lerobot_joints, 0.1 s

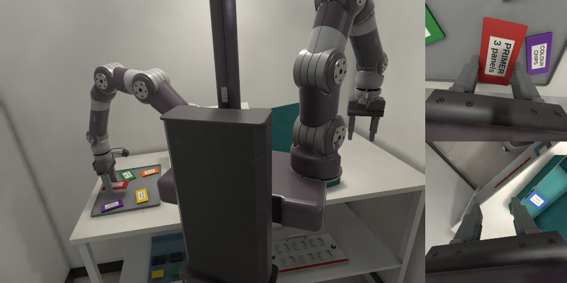R joints 28 -5 16 128 0 42 -29, 283 -306 280, -1 1 -100, -1 100 1, 50. L joints 86 45 25 83 0 27 29, 94 613 60, 0 -1 -100, -91 -42 0, 54. Torso joints 802. Base. Camera -624 -211 659, 83 39 -41, 39 -92 -9
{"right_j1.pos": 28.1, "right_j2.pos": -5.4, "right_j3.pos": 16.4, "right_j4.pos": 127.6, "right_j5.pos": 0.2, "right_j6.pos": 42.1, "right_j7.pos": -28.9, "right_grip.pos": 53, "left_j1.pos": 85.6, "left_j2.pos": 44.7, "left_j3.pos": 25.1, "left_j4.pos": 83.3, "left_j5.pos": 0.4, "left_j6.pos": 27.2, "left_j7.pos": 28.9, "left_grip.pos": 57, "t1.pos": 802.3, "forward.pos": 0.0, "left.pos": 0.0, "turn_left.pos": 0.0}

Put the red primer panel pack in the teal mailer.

{"right_j1.pos": 28.3, "right_j2.pos": -5.3, "right_j3.pos": 16.4, "right_j4.pos": 127.4, "right_j5.pos": 0.3, "right_j6.pos": 42.1, "right_j7.pos": -29.2, "right_grip.pos": 53, "left_j1.pos": 83.9, "left_j2.pos": 41.1, "left_j3.pos": 27.2, "left_j4.pos": 87.8, "left_j5.pos": 0.4, "left_j6.pos": 24.2, "left_j7.pos": 28.0, "left_grip.pos": 47, "t1.pos": 802.4, "forward.pos": 0.0, "left.pos": 0.0, "turn_left.pos": 0.0}
